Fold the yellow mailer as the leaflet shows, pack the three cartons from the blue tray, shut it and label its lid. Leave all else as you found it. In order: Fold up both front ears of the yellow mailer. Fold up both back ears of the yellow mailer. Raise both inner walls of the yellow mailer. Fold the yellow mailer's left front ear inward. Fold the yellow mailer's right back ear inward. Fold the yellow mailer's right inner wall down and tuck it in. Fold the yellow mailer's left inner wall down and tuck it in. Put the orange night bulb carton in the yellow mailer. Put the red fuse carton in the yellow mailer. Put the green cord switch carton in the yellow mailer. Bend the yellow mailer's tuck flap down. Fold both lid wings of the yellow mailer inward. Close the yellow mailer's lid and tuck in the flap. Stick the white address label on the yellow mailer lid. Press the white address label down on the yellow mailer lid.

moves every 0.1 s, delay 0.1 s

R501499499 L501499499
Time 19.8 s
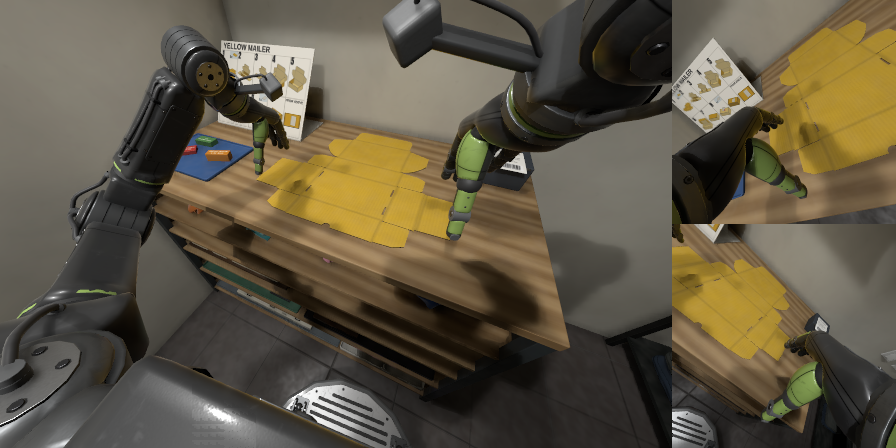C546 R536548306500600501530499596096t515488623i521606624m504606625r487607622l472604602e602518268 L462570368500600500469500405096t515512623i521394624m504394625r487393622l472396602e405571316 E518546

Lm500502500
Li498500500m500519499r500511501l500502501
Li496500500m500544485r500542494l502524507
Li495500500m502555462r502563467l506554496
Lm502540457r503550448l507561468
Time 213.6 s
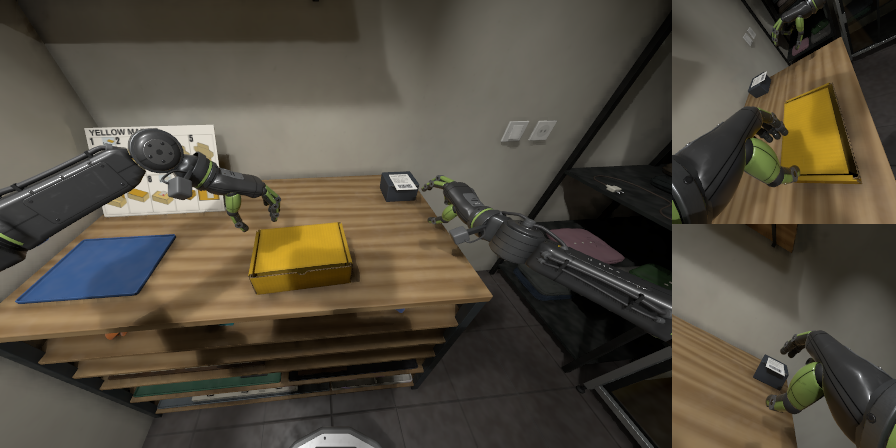C540 R561589378472566569492426567069t515506624i524588625m506591625r490540566l479539560e625574266 L452585351508600505413509451049t515486624i521423625m504421625r487419622l473422609e381555282 E500540

R505518545511503499500t500515500i500488500m500488500 L486499500t500491500i500504500m500505500r500507500l500504500
R505518544512503499500t500510500i500489500m500488500 Lt500497500i500503500m500504500r500506500l500503500
R503519542512503500500t500502500i500495500m500489500 Lt500497500
R502518537511503500500t500501500i500496500m500495500 Lt501496499i500504500
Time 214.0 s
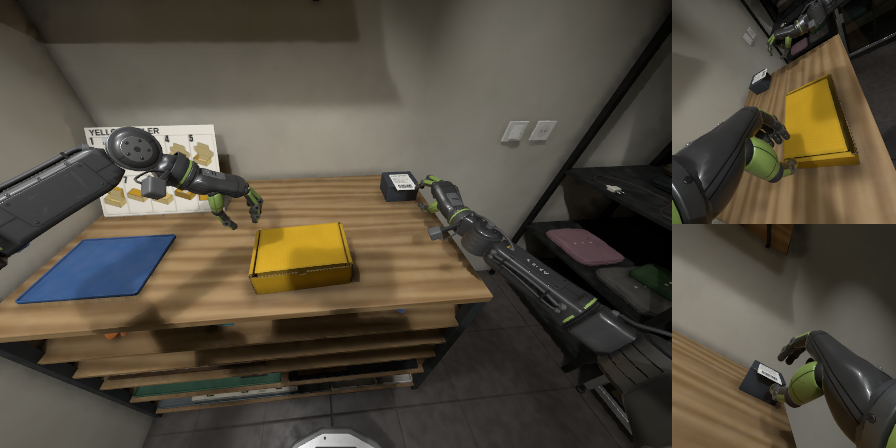C540 R563597398475554580494416554037t515522624i524572625m506575625r490540566l479539560e611593276 L446585351508600504413509452032t515477624i521431625m504430625r487430622l472428609e379556278 E500540

R501518531510503499500t500499500i500499500m501500500 Lt500499500i500501500
R500519526508503499500t501512498i499493499m500496499r500500498l500501498 Lt500493499i500503500m500502500
R499519521t501505499i500497499m500497499r500500499l500500499 Lt500501500i500499500m500501500
R499512514t501515496i499492498m500491497r500500498l501501498
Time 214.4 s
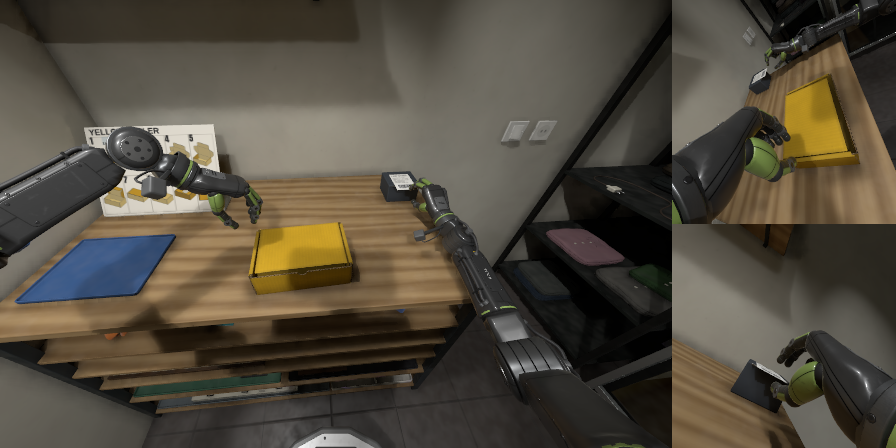C540 R564605412478544587495410544027t515527624i523567625m506570625r490540565l478539559e583612284 L446585351508600504413509452024t515472624i521434625m504432625r487431622l472429609e379556278 E500540

R500503506t500495501i501503501m500501501r500500501l501500501
hold
Rm500504502
hold
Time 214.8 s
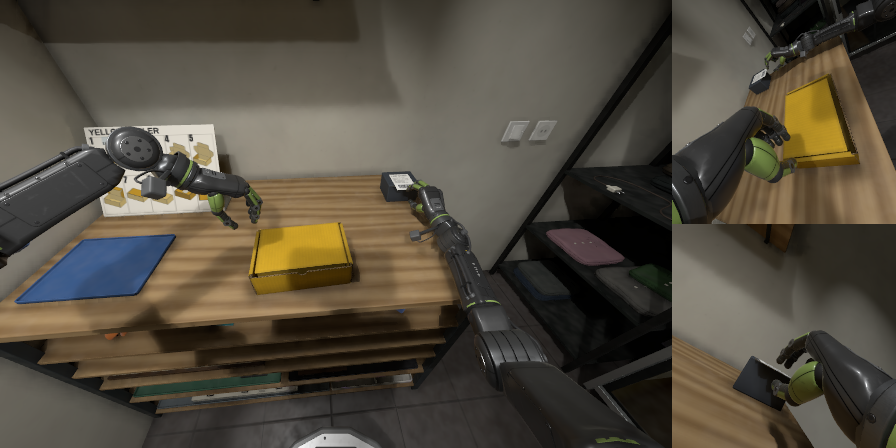C540 R563608415478543587495410543031t515524624i524569626m506570625r490540566l479539560e575612288 L446585351508600504413509452028t515475624i521432625m504432625r487431622l472429609e379556278 E500540

R500499499 L500499499
hold
L501499499
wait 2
L501499499
hold
R501498500
R500498508
R499499516
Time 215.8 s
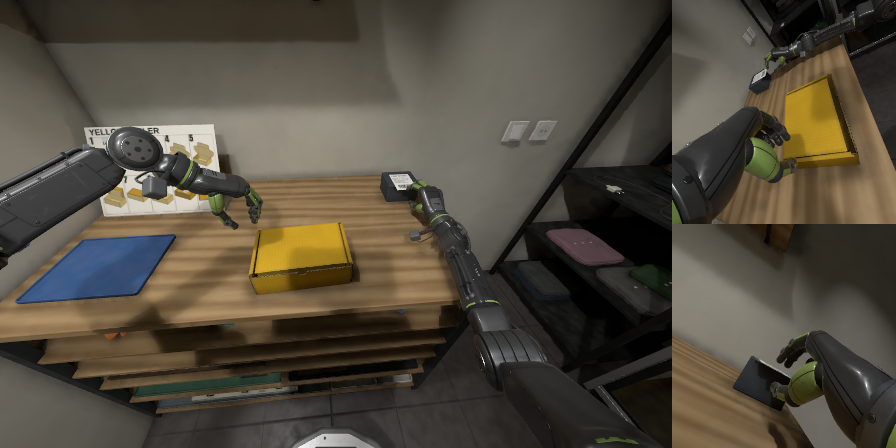C540 R563608415478543587495410544031t515524624i524569626m506570625r490540566l479539560e575612288 L446585351508600504413509452028t515475624i521432625m504432625r487431622l472429609e379556278 E500540

R499499519
R499498519
R500498517
R500498512
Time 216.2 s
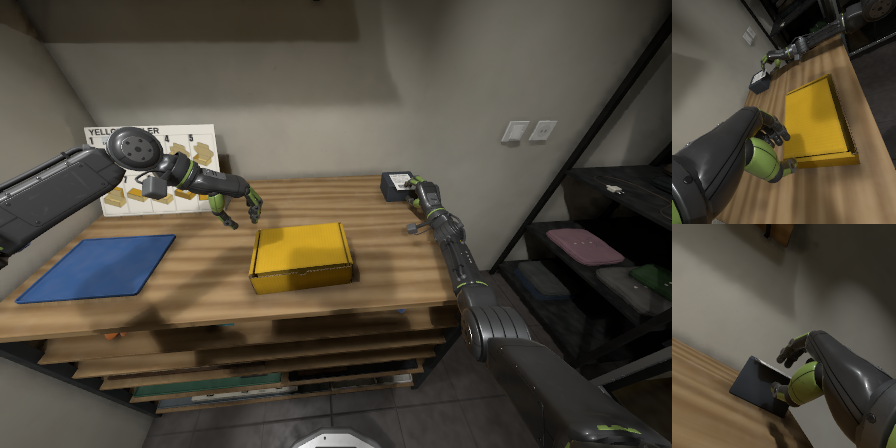C540 R563608424478543587495410543031t515524624i524569626m506570625r490540566l479539560e568600300 L446585351508600504413509452028t515475624i521432625m504432625r487431622l472429609e379556278 E500540

R499498505
hold
hold
hold
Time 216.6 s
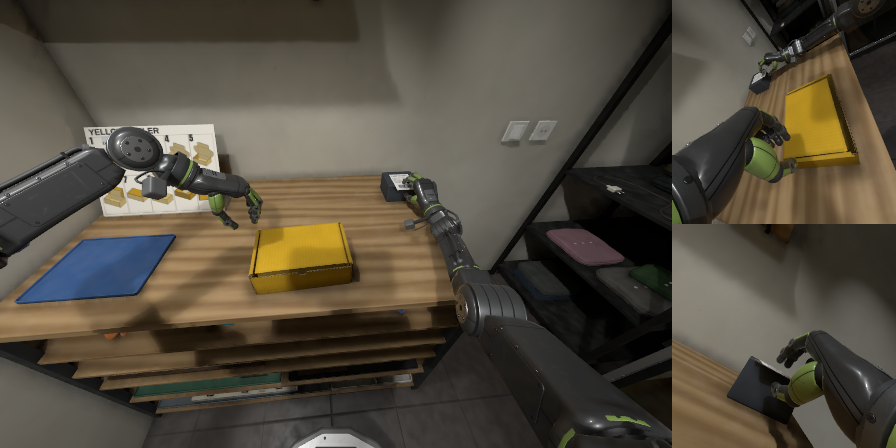C540 R562608427478543587495410543031t515524624i524569626m506570625r490540566l479539560e567597302 L446585351508600504413509452028t515475624i521432625m504432625r487431622l472429609e379556278 E500540

hold
hold
hold
R503498498
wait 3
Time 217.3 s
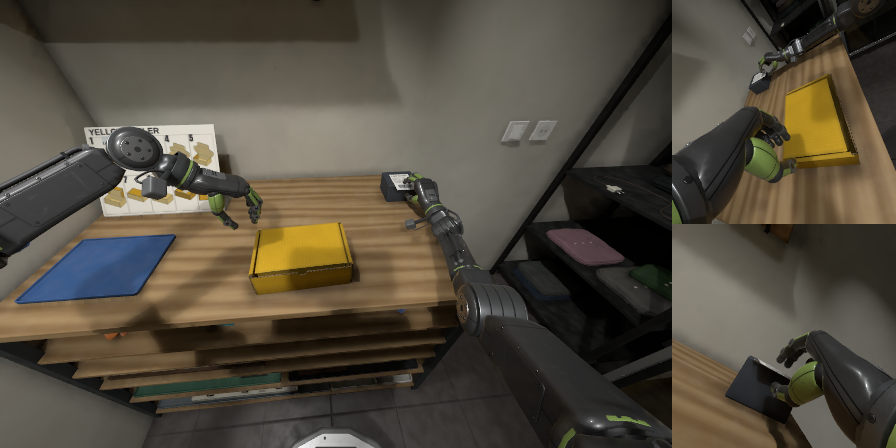C540 R563608427478543587495410544031t515524624i524569626m506570625r490540566l479539560e567596302 L446585351508600504413509452028t515475624i521432625m504432625r487431622l472429609e379556278 E500540

Rt500505500i500494500m500495500
hold
Rt500505500i500494500m500495500
Rt500504500i500494500m500495500
Rt500504500i500494500m500495500
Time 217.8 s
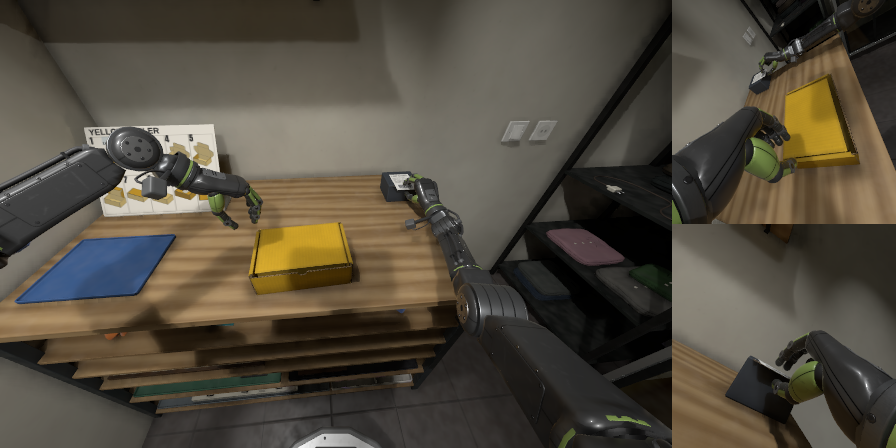C540 R563608427478543587495410544018t516530624i524562626m506564626r490540566l479539560e567596302 L446585351508600504413509452028t515475624i521432625m504432625r487431622l472429609e379556278 E500540

Ri500493500m500495500
Rt499504500i500493500m500495500
Rt499504500i500493500m500495500
Rt500504500i500494499m500494500
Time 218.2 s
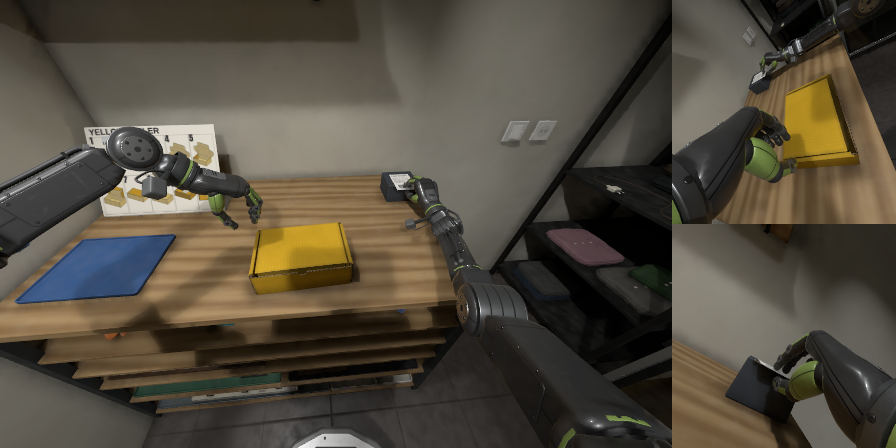C540 R563608427478543587495410544008t515533624i524555626m506558626r490540566l479539560e567596302 L446585351508600504413509452028t515475624i521432625m504432625r487431622l472429609e379556278 E500540

Rt500504500i499498499m500494500
Rt500504500i499499499m500495500
Rt500505500m500499499
Rt500506500
Rt500505498i499497499m500495498
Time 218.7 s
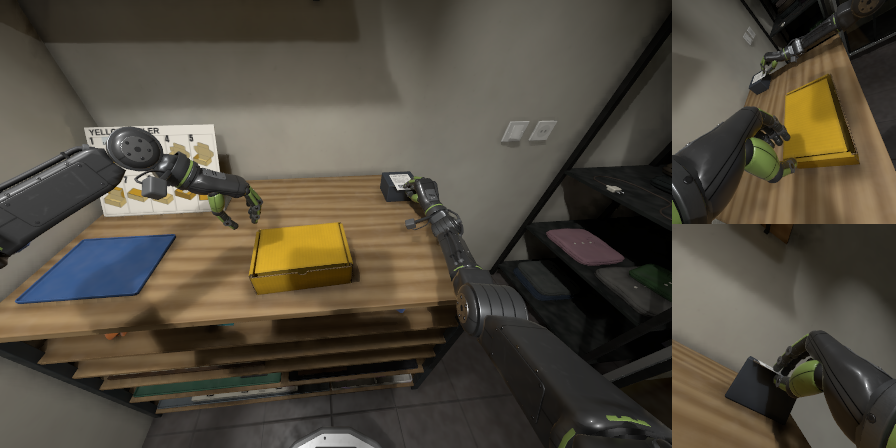C540 R563607427478543587495410543001t515537625i524553626m506554626r490540566l479539560e567597302 L446585351508600504413509452028t515475624i521432625m504432625r487431622l472429609e379556279 E500540

Rt501508497i499494498m499492497r500500498l500500498
Rt501512495i498491497m499490496r500500497l500500497
Ri498493497r500500497
Rr500500497l501500497
